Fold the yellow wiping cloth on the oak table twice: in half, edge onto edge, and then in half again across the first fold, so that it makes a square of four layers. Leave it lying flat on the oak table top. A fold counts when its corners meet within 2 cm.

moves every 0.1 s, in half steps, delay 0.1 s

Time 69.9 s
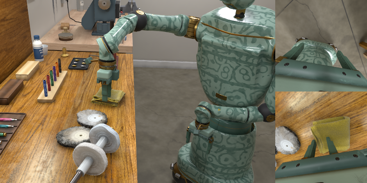C526 R475630494499600494520507598046e503565565 L587714529500600500427500569110e659654524

R499496492
R501478497e505482498
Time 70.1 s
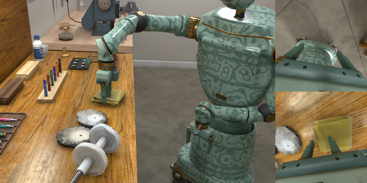C526 R475630493499600494520506598046e503566563 L587714529500600500427500569110e659654524

R503456501
R505436506
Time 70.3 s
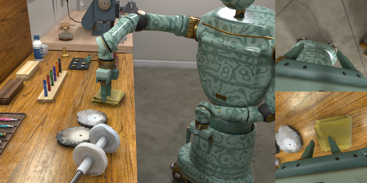C526 R475627492499600494519507598046e504564562 L587714529500600500427500569110e659654524

R505424511
R510418517
